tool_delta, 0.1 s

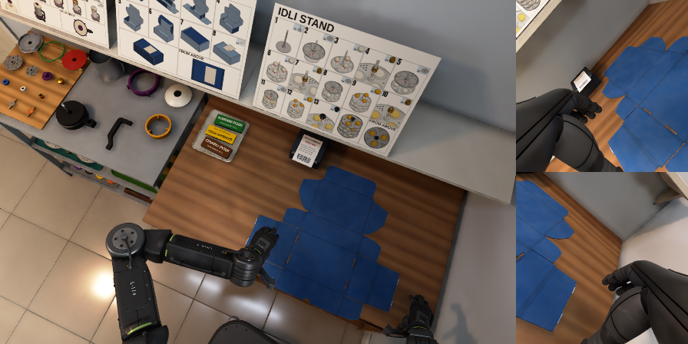R 429 1148 6, 0 100 0, 53 0 85, 81, tips 13 -10 103, 18 89 104, 3 89 105, -11 90 102, -24 88 86. L 26 1108 183, 0 100 0, -53 0 -85, 81, tips 13 10 103, 18 -89 104, 3 -90 105, -11 -90 102, -24 -88 86. Base. Camera 2122, 0 93 36, 100 0 0

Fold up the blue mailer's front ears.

R503501500500500500500 L497499501500500500500 B506534476
